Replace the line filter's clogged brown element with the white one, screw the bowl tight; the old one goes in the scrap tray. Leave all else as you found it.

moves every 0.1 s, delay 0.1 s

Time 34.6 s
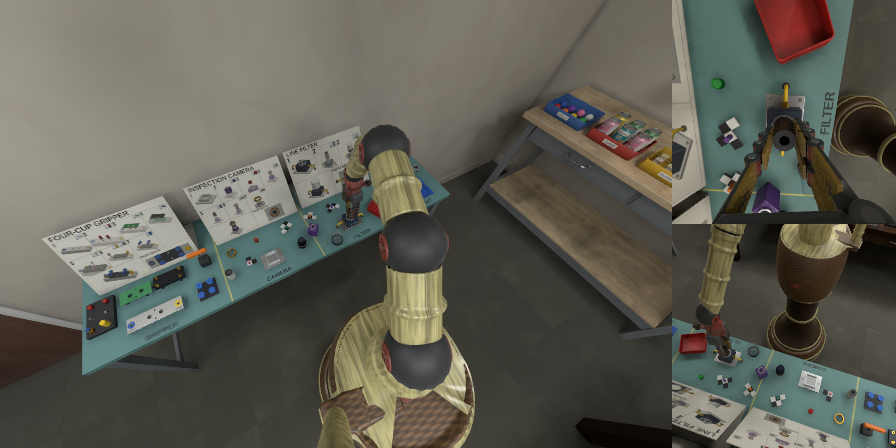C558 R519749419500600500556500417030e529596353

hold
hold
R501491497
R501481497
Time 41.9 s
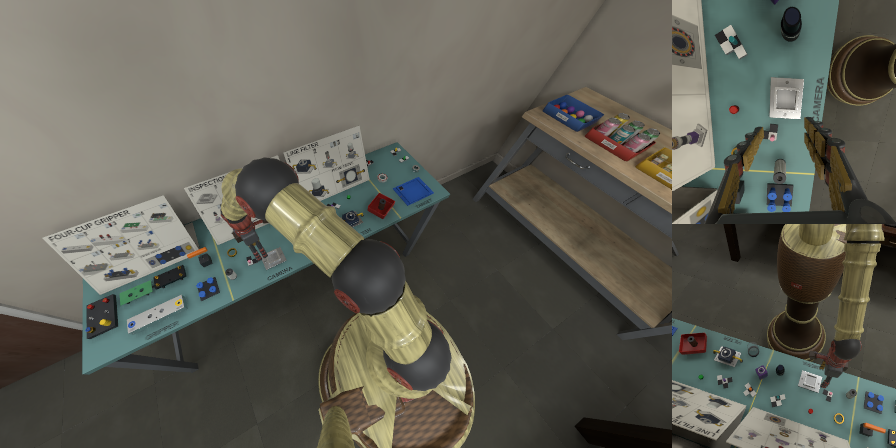C558 R418736362501600500557499418065e474586318

R454498473
R454499473
R458505475
R463511478
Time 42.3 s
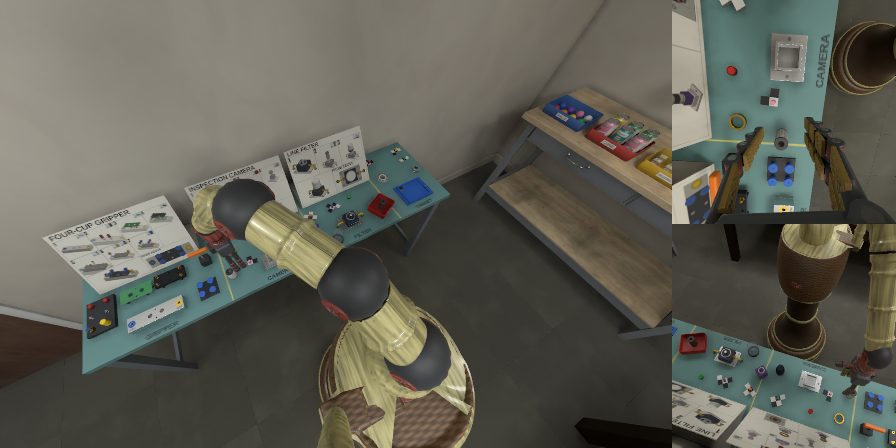C558 R399736351501600500557499418065e463592311

R476518485
R488519492
R498512497
R501503499
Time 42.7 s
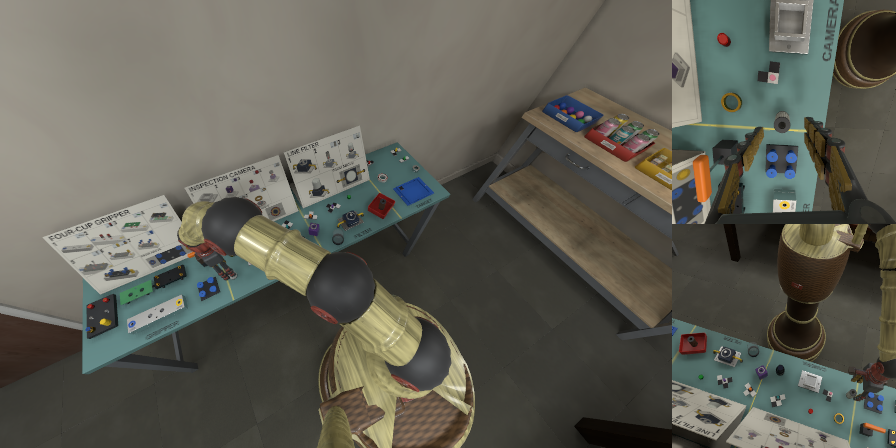C558 R390745345502600500557499418065e457601308

hold
hold
hold
hold
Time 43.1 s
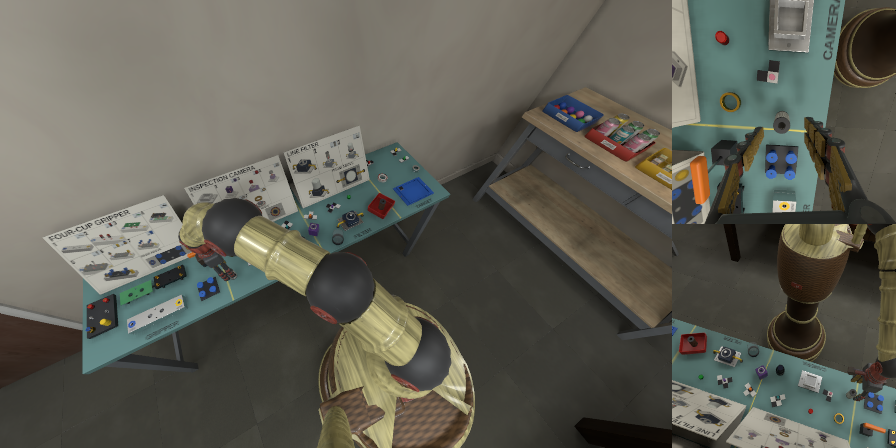C558 R389744346501600500557499418065e456601308

hold
R502498501
hold
R502498500
hold
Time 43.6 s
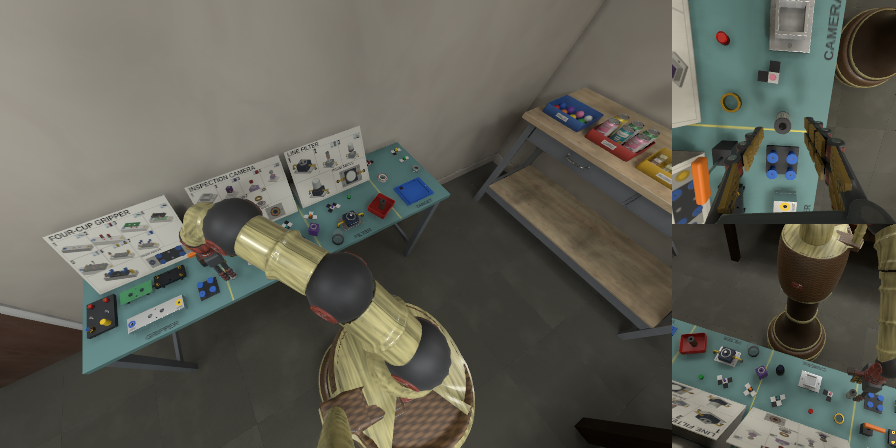C558 R390745346501600500557499418065e456602308

hold
R501507499500500501487
R501517500
R502524500500501500500
R501524500
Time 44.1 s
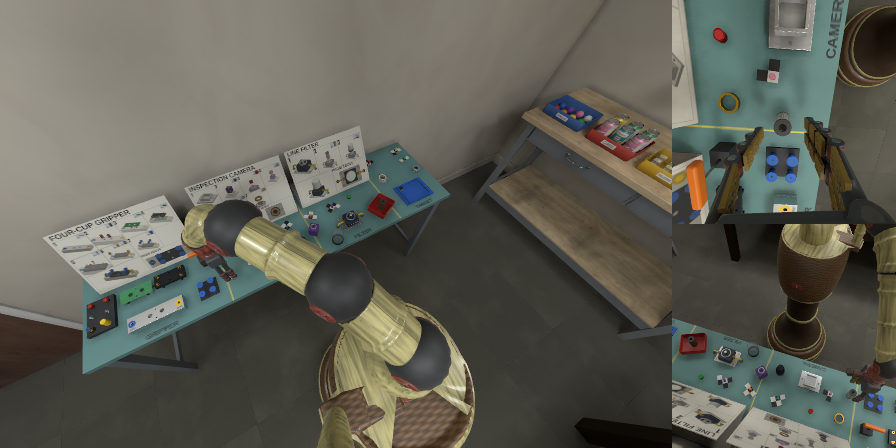C558 R389748346500600500557500418065e455604309

R501521500
R501516499500500501478
R501507499
hold
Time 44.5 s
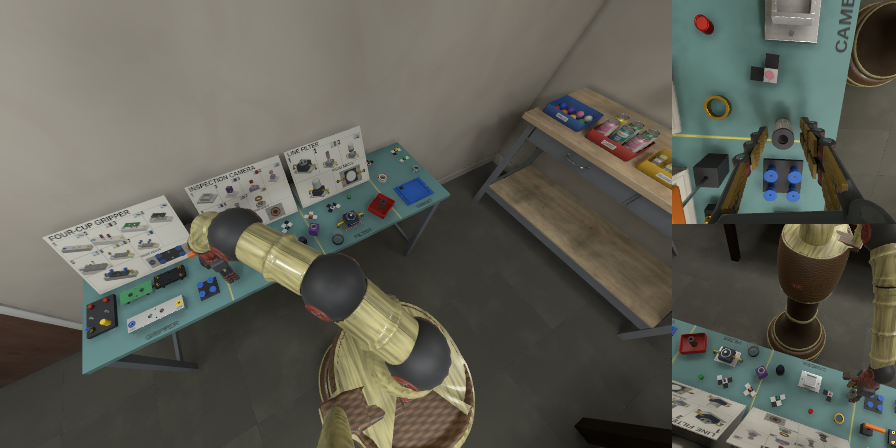C558 R389759346500600499556499417046e454612310

hold
R502498500501500500483
hold
R501498499500500500500
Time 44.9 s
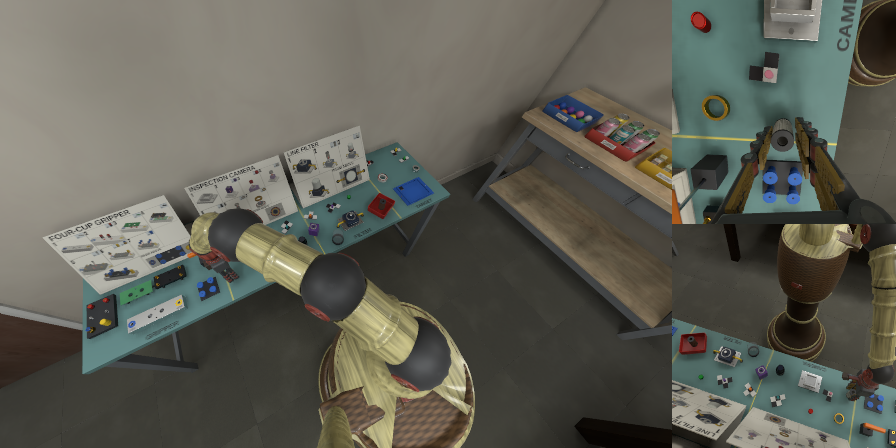C558 R389759346500600500556500417034e453612310

hold
hold
hold
hold
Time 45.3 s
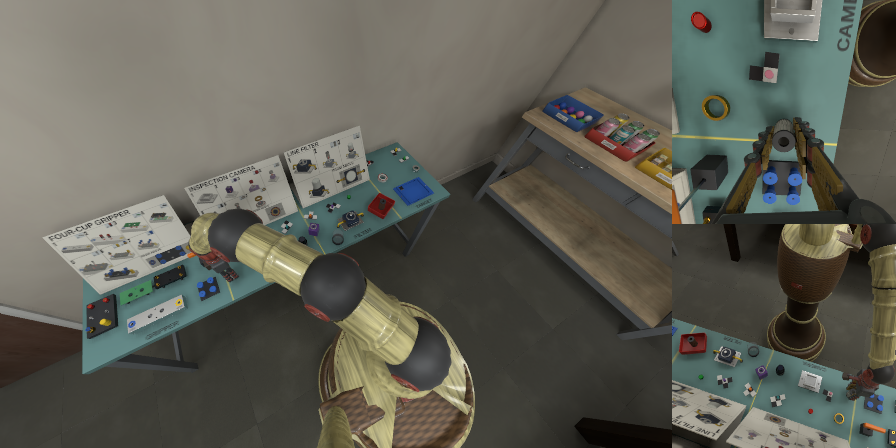C558 R389759346500600500556500417030e453612310

hold
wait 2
R502497499
hold
hold
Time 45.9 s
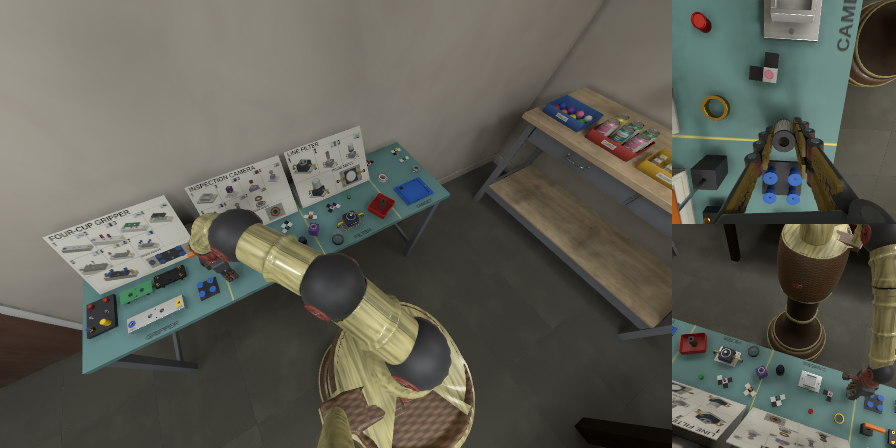C558 R390759346500600500556500417029e453612310

hold
R501486500
R501473500
R501458500
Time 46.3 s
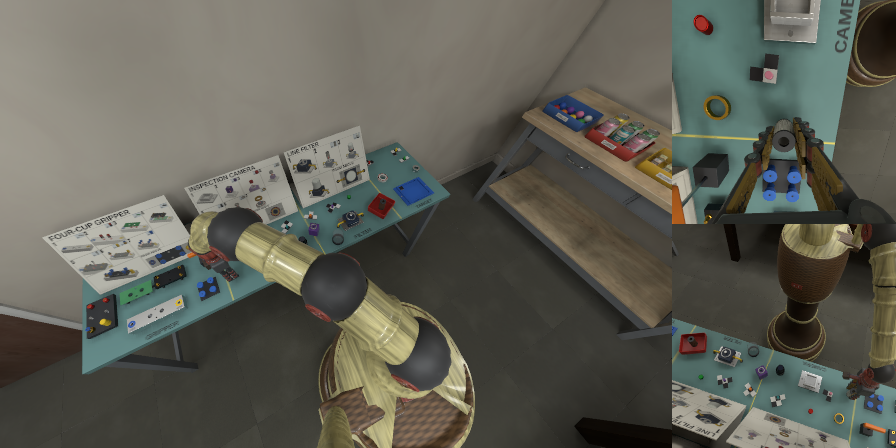C558 R390756346500600500556500417029e454611310

R505453500
R511449505
R522453511
R535466518
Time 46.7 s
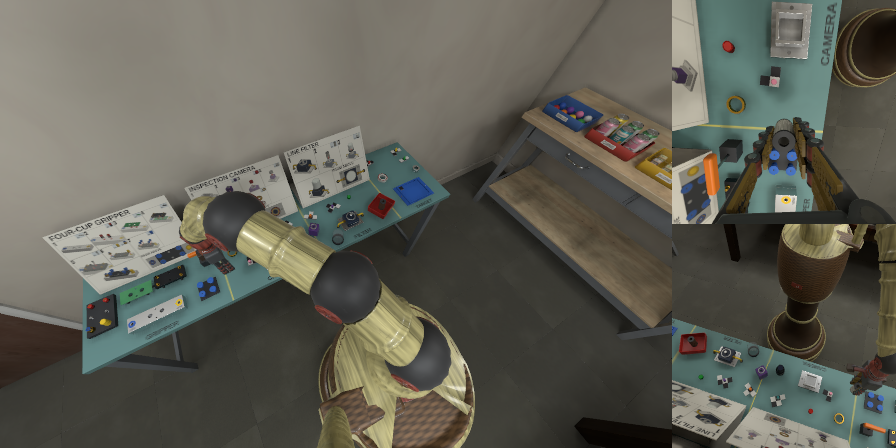C558 R392737348499600500556501417029e459596308

R545481524
R551493527
R551497528
R551498527
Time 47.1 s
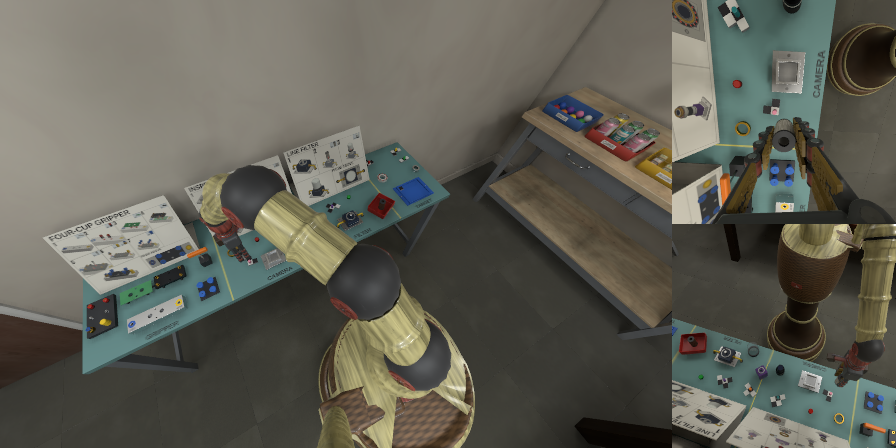C558 R410730358499600500556500417029e469585313

R551498527
R551498527
R552499527
R551498527
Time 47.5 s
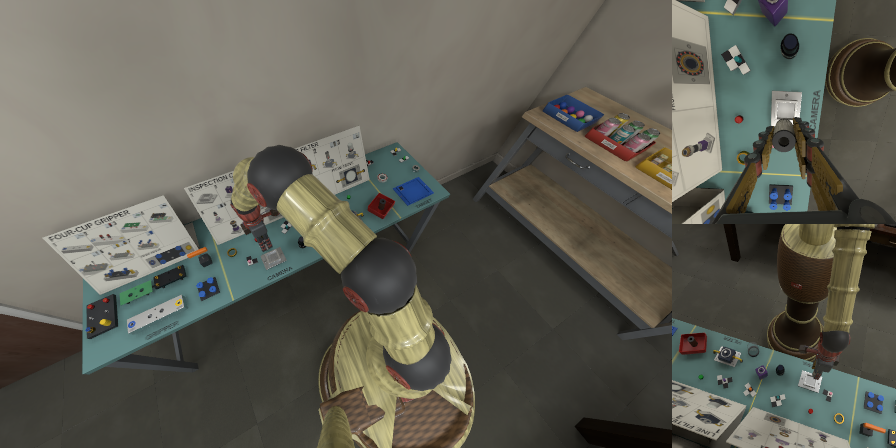C558 R434730371499600499556500417029e483580321

R551498527
R551498527
R552499527
R551498528501500499500
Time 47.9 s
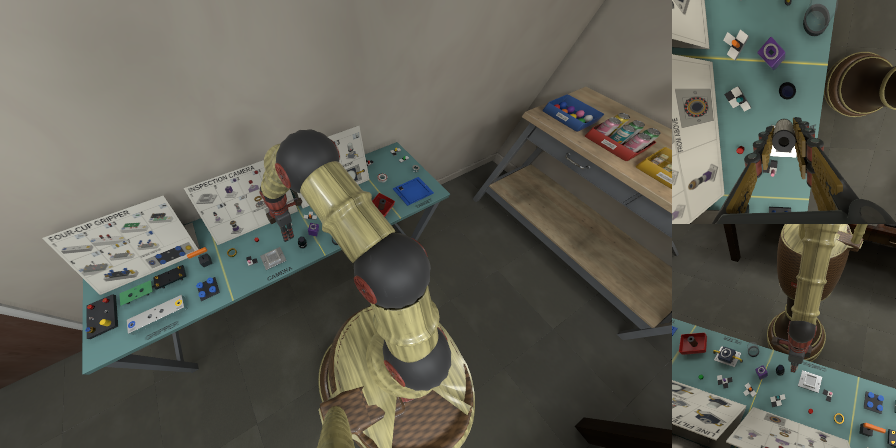C558 R452730381499600499556500417029e491579326

R551498527
R551498527
R551498527
R551498527
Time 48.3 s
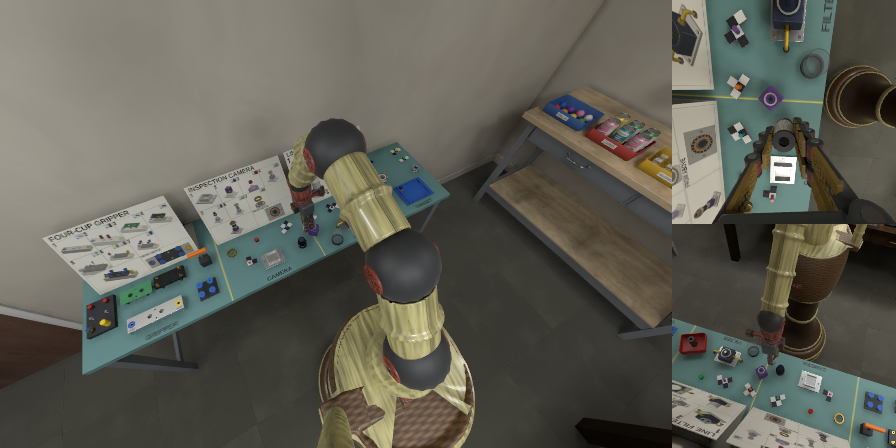C558 R475730394499600500556500417029e505578335

R551498527
R551498527
R550498528
R550498527
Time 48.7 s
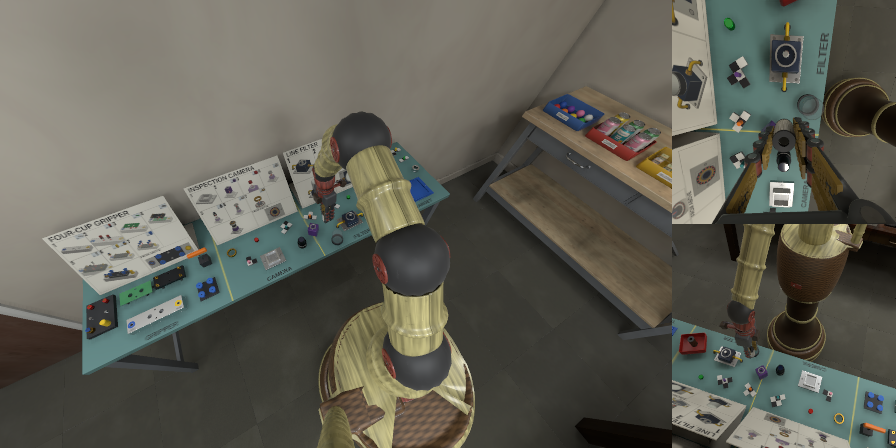C558 R493730404499600499556500417029e514579339

R550499526
R547500525
R541503522
R530508515
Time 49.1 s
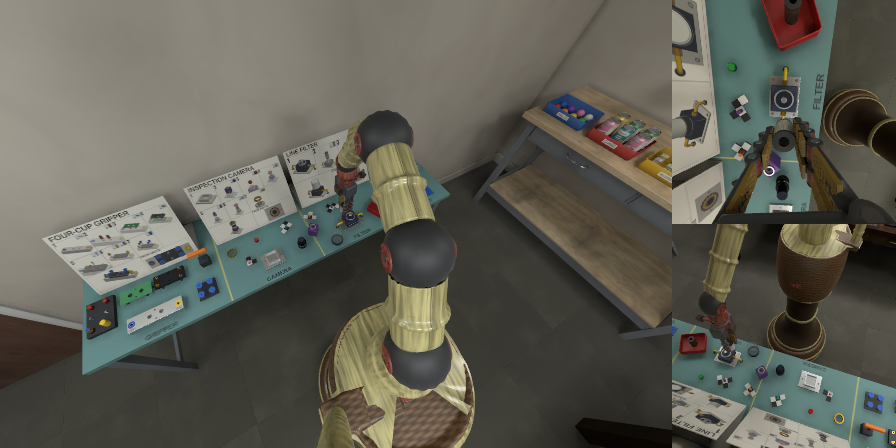C558 R513731415499600499556500417029e525582345

R519510509
R508507504
hold
R499498498
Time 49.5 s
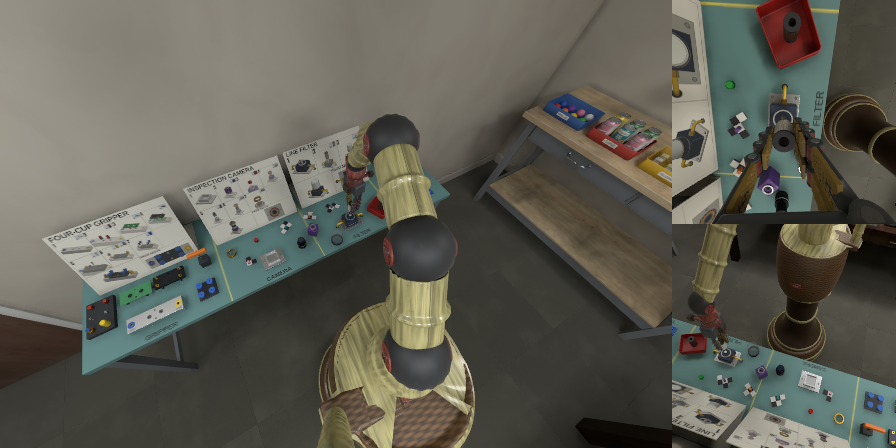C558 R520734419499600500556500417029e530587348

hold
hold
hold
R499499499
R498499499
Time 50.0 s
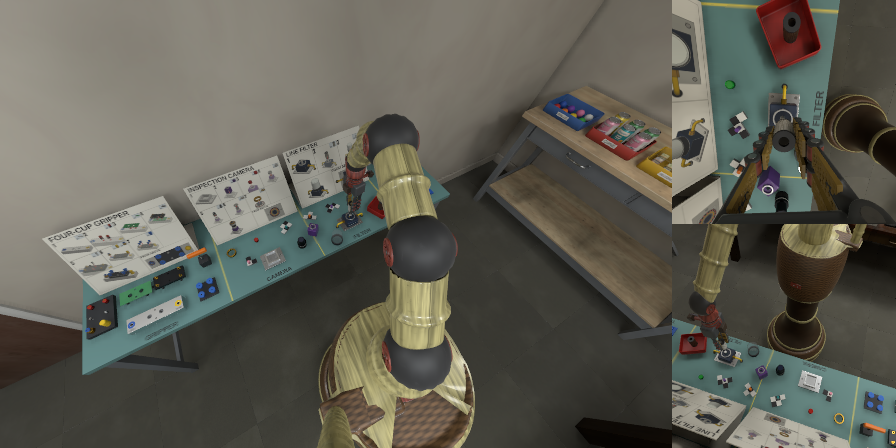C558 R520734419500600500556500417029e530586348

hold
hold
hold
R500503499
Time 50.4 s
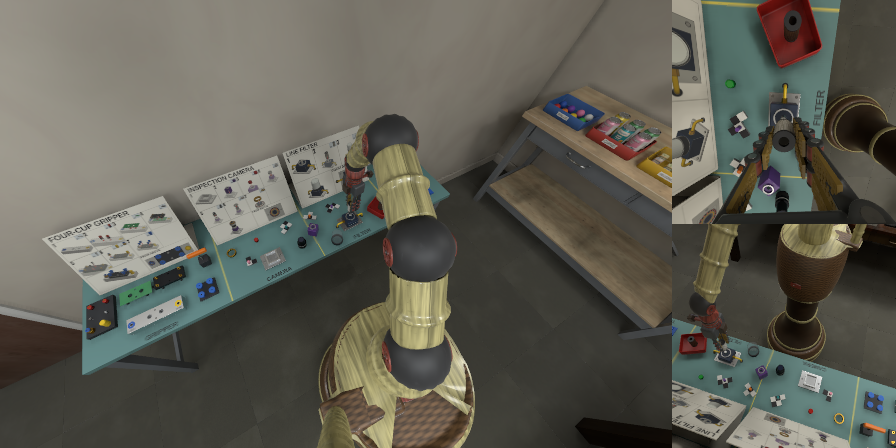C558 R519734419500600500556500417029e529587348

R499508500
R499511500
R500510500
R501510498
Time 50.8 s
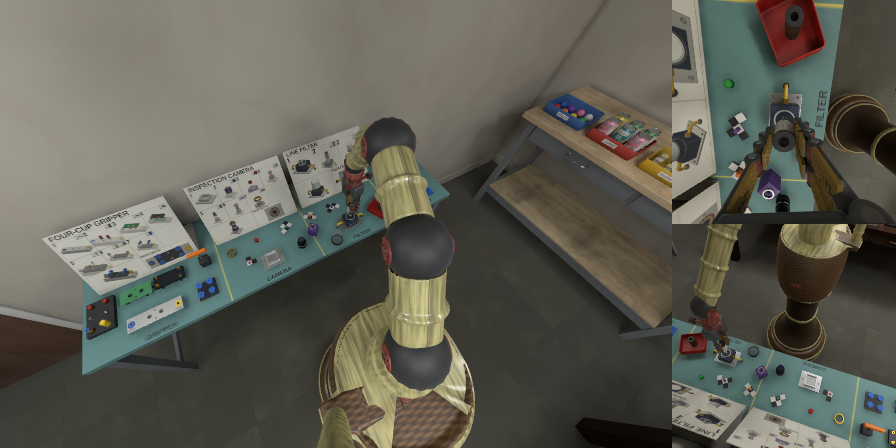C558 R519739419500600499556500417029e529590350

R500510498501499500500
R500508499501493500500
R500507499500487499500
R500506499500483499500
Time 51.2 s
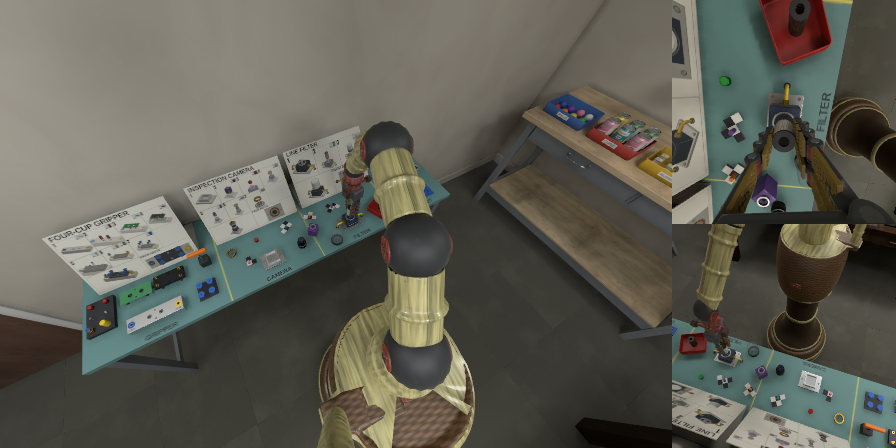C558 R519743419500600500564500423029e529593351

R500506499500482500500
R500506498500483500500
R500507499500485500500
R500508499500488500500
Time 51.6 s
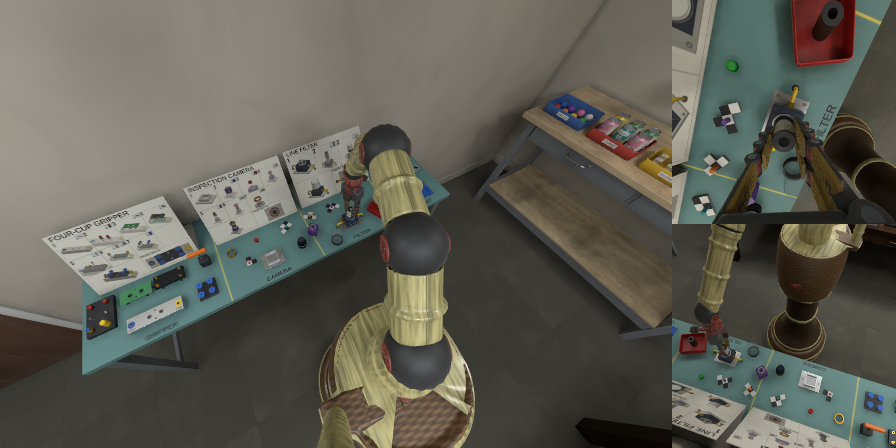C558 R519746419500600500579500439029e529595352

R500508498500492500500
R500504498
hold
R500500498
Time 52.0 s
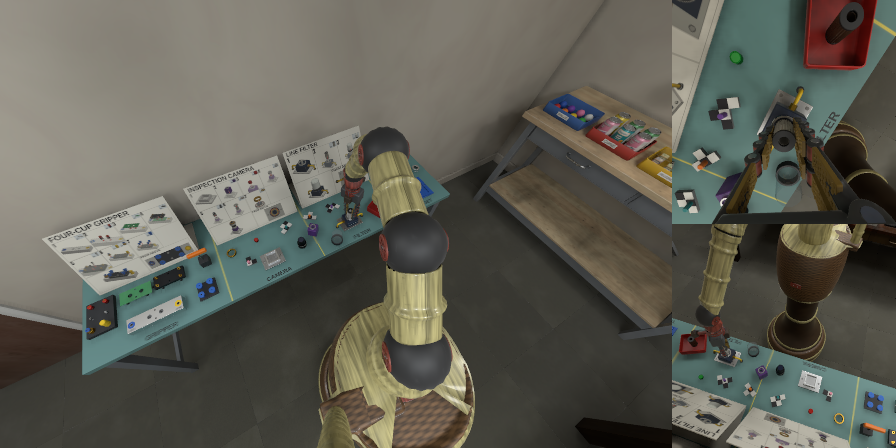C558 R519749419500600500585500447029e528597353

hold
R500500498500500500520
hold
hold
Re499504508
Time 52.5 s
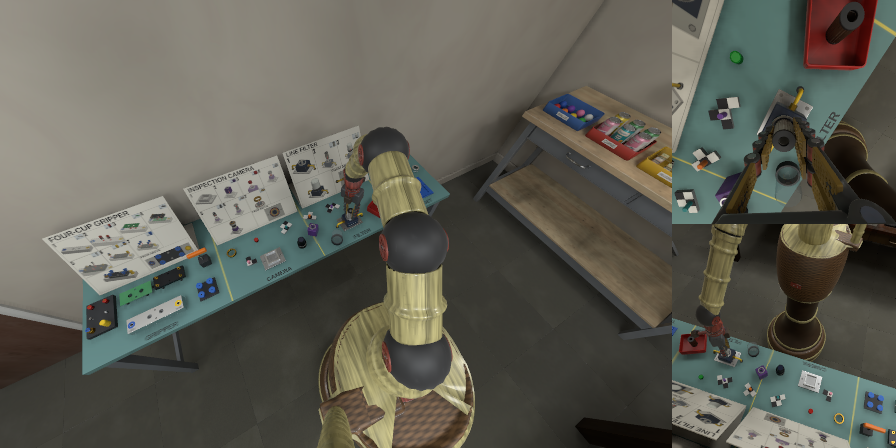C558 R519750419500600500585500447036e528598353

hold
hold
R500496499500500500503
R500486499
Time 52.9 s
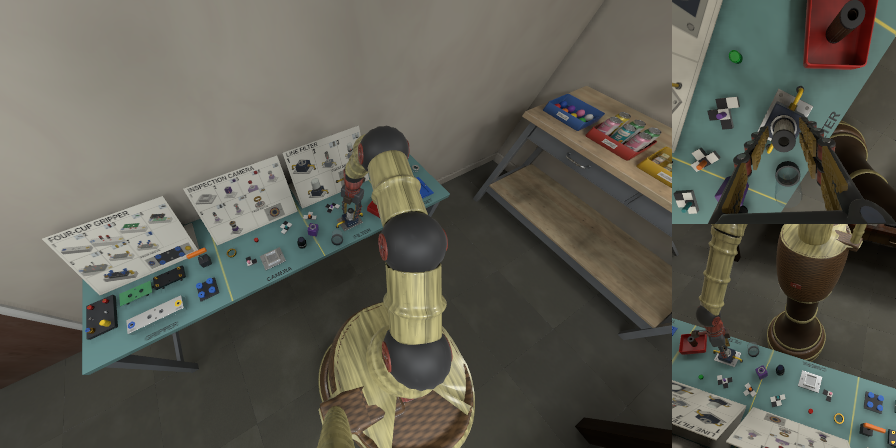C558 R519750419500600500585500447051e528597354

R500475498500500500521
R497466494
R493465486
R485474474
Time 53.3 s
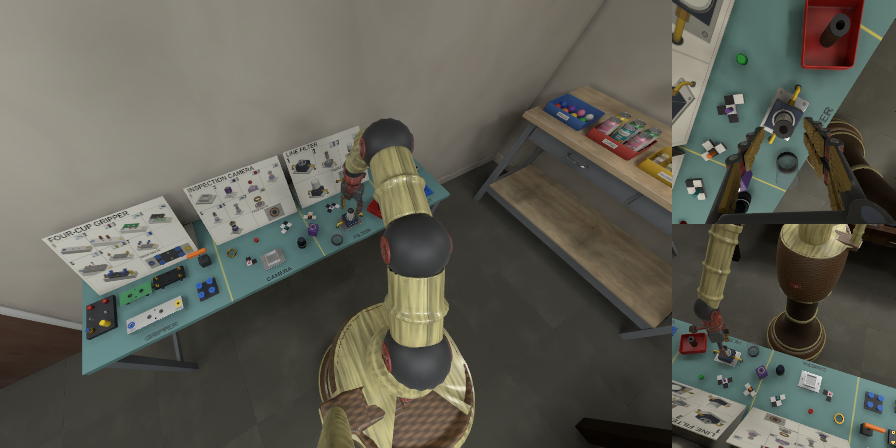C558 R518739417500600500585500447067e528590350

R479486463
R475495457
R476500458
R479508463
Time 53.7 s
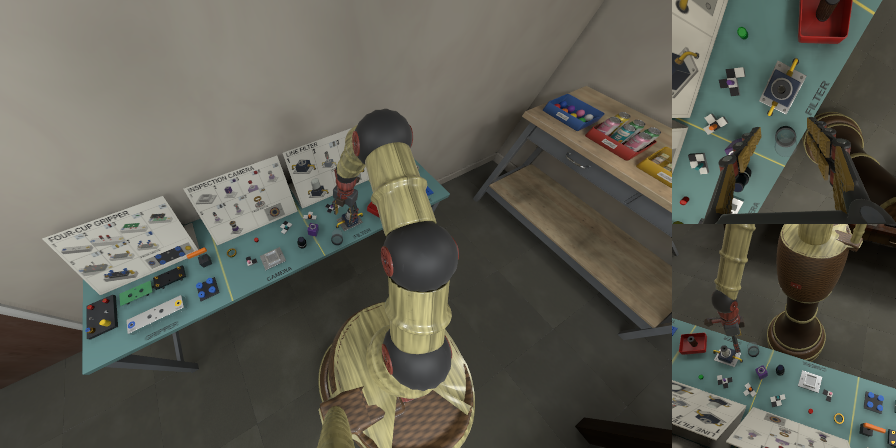C558 R510734403500600500585500447074e524580343

R484514470499499501500
R490518480
R495517490
R499511496500500500500
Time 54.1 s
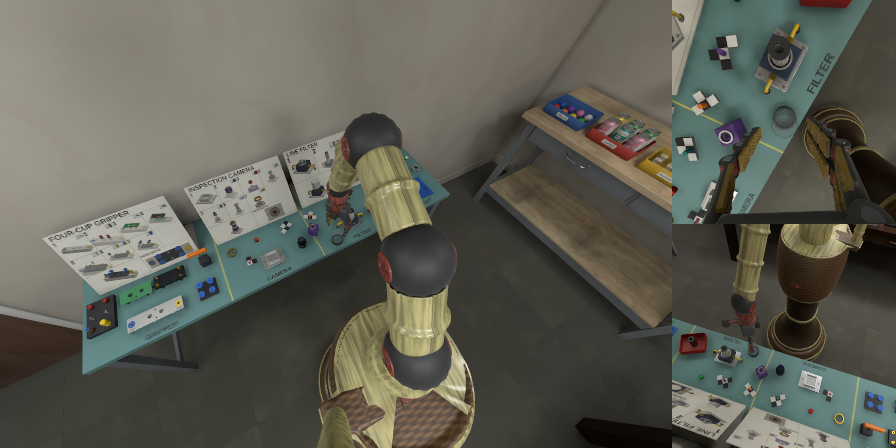C558 R503742392500600500585500448074e518581341

hold
hold
hold
hold
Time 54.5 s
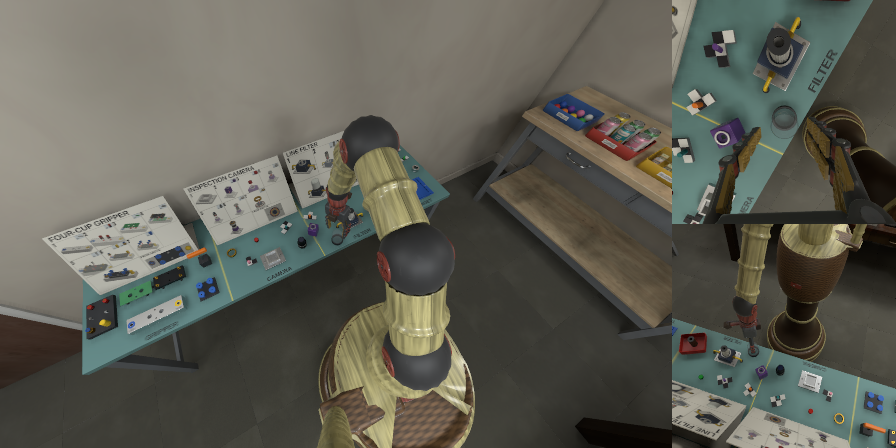C558 R503743392500600500585500448074e518582341

hold
R502499500
hold
hold
hold
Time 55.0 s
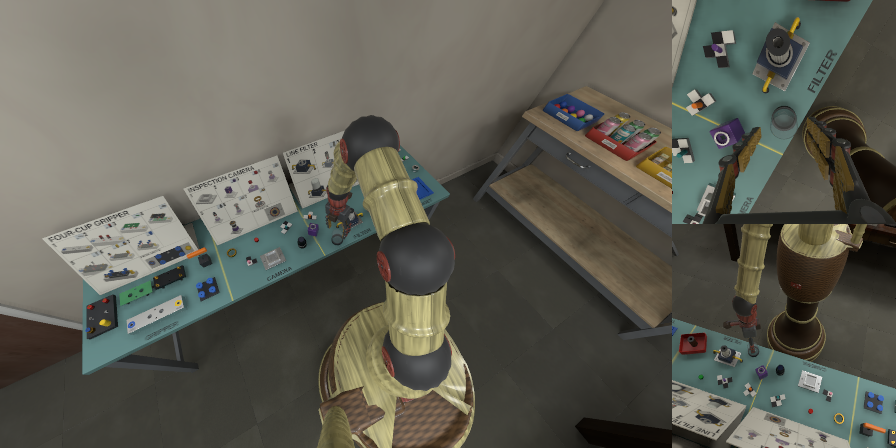C558 R503743392500600500585500448074e518582341

R501508499500500500491
R501518499
R501527499
R501529500
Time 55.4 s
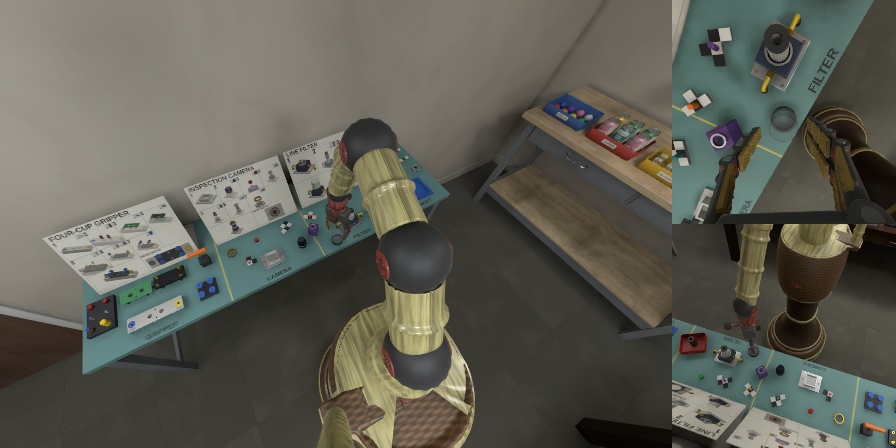C558 R503747392500600500585499448074e518585343

R501526499
R501518499501500501486
R501508499
hold
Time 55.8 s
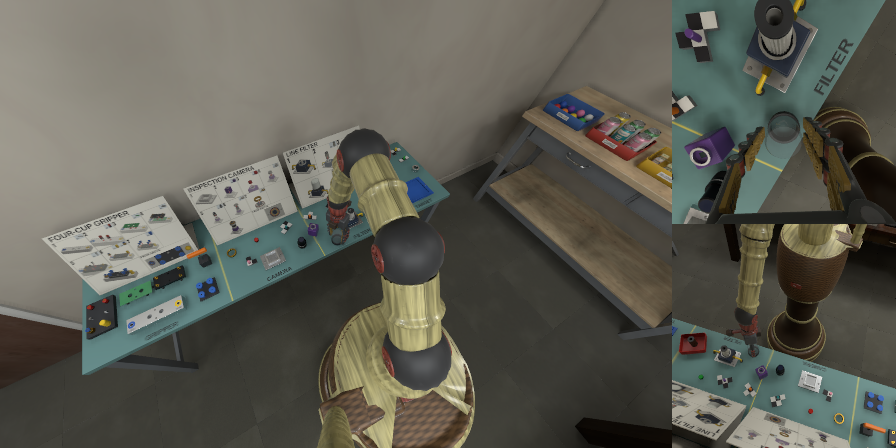C558 R504758392500600499585500448058e517594346

hold
R501498499500500500482
hold
hold
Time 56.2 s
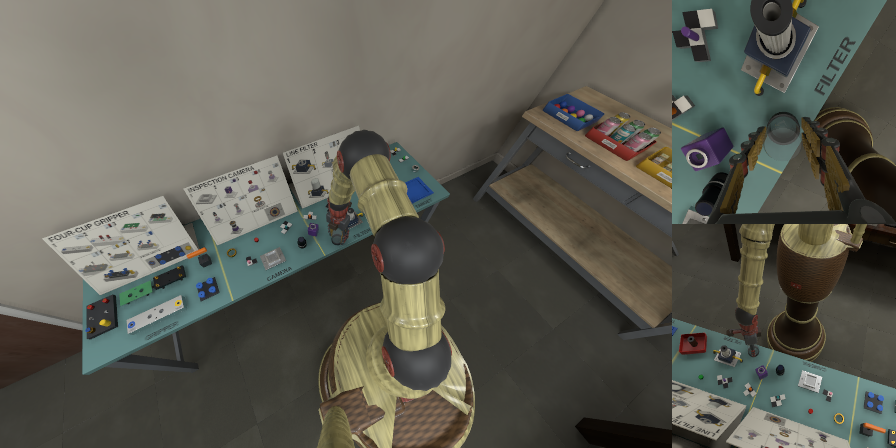C558 R504759392500600500585500448051e517594347

hold
hold
hold
hold
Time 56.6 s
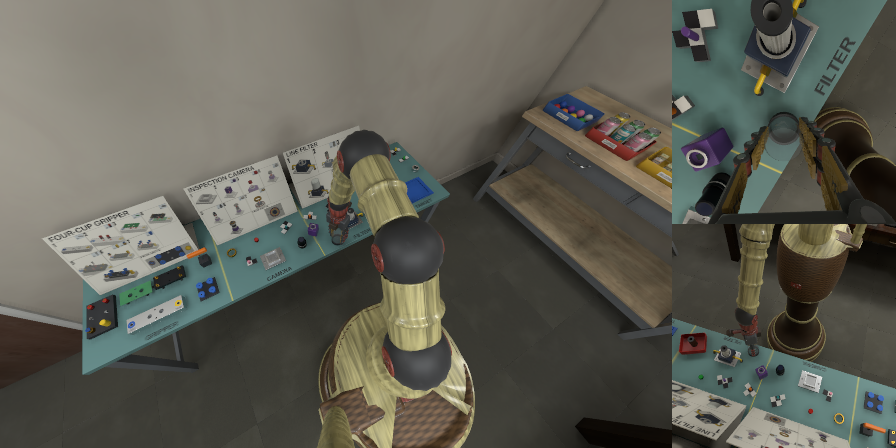C558 R504759392500600500585500448049e517594347

hold
R500488499
R500476499
R500463500
